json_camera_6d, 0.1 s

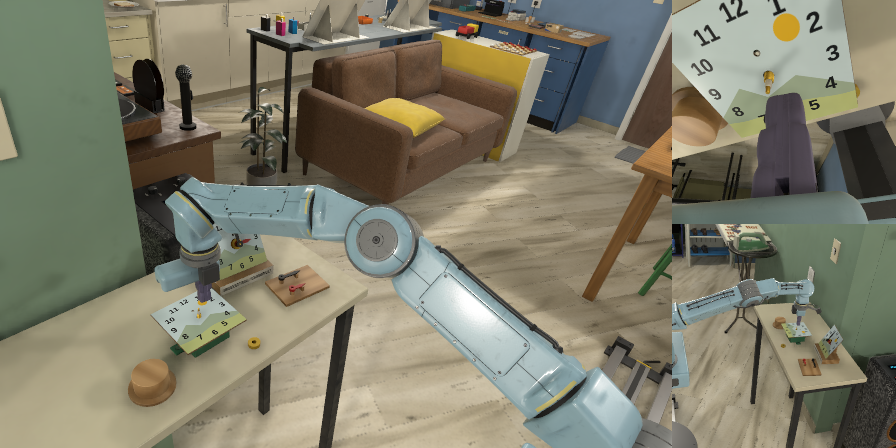R -250 133 890, -10 83 55, 79 -27 55, 0. Base. Camera 729, 10 -83 -55
{"arm": {"position": [-0.250, 0.133, 0.890], "rotation": [-0.602, -0.490, 0.630, 0.792, -0.271, 0.547], "gripper": 0.000}, "base": [0.000, 0.000, 0.000]}

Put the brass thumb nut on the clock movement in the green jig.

{"arm": {"position": [-0.247, 0.133, 0.891], "rotation": [-0.603, -0.490, 0.629, 0.792, -0.271, 0.548], "gripper": 0.000}, "base": [0.000, 0.000, 0.000]}
